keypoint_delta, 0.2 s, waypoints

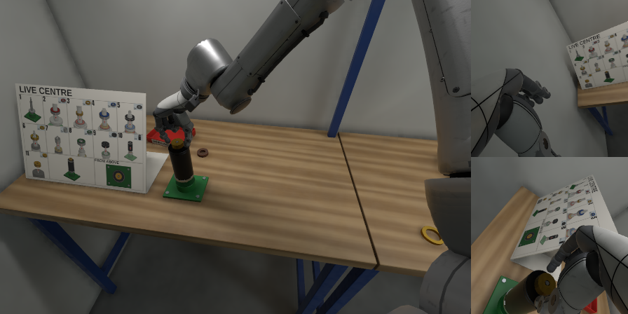R -155 367 477, 0 100 0, -95 0 32, 24, tips 14 23 134, 16 79 135, 7 47 80, -11 44 71. L -629 56 117, 0 100 0, 34 0 -94, 104, tips 9 10 133, 25 -112 135, 7 -113 135, -11 -113 131. Base. Head -20 41. Camera 557, 0 66 75, 100 0 0

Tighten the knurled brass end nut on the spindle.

R499499501504500503493499497t500500500i500500500m500500500r500500500 L500500500500500500500500500 B500500500
